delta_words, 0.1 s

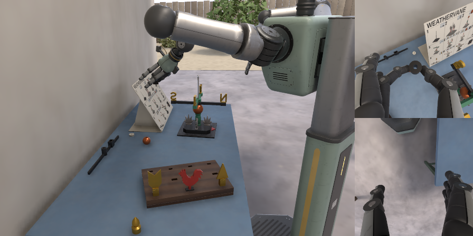R 488 335 1610, 0 100 0, -99 0 16, 126, tips 0 -75 145, 23 74 147, 0 74 147, -23 74 147. L -104 282 1219, -58 74 36, 61 10 79, 19, tips 0 22 144, 23 -79 145, 0 -15 144, -23 -78 145. Base. Camera 609, -1 36 93, 100 2 0

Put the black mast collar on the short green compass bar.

R right 0 tipaway 0 L right 28 up 20 away 33 cw 4 tipright 1 close 15t500486495i500500500m500520491r500500500 B500500500
